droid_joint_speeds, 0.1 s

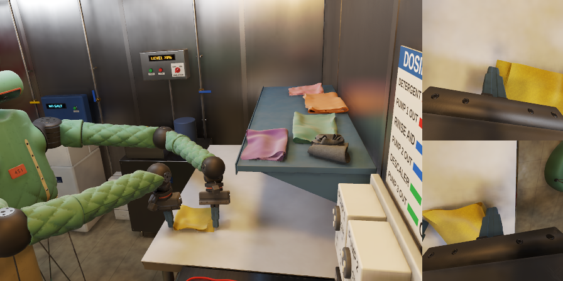R joints 92 30 -97 101 -93 78 -27, 777 -3 921, 7 7 -99, -98 -16 -8, 0. L joints 79 28 -79 78 91 -72 -35, 944 27 917, 9 -40 -91, -99 -14 -3, 0. Torso joints 633. Base. Camera 1285 -1011 1646, -29 89 -34, 96 28 -8

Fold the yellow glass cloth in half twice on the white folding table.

[0.00, -0.01, 0.01, -0.03, 0.01, 0.01, -0.02, 1.00, 0.00, 0.00, 0.00, 0.00, 0.00, 0.00, 0.00, 1.00, 0.000, 0.000, 0.000, 0.00]
